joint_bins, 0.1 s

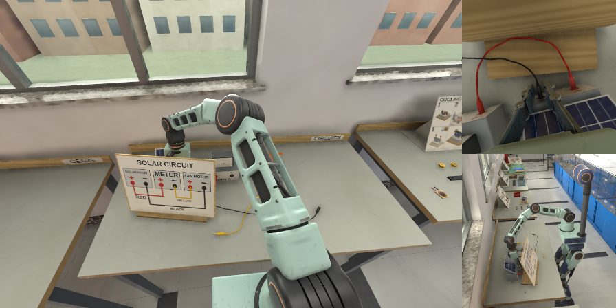R joints -9 66 36 67 -27 67 -136, 521 308 56, -23 4 -97, 2 100 3, 23. Torso joints 390. Base. Camera 1 128 729, 70 -6 -71, -9 -100 0

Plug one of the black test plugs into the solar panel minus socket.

128 128 128 128 128 128 128 50 128 128 128 128
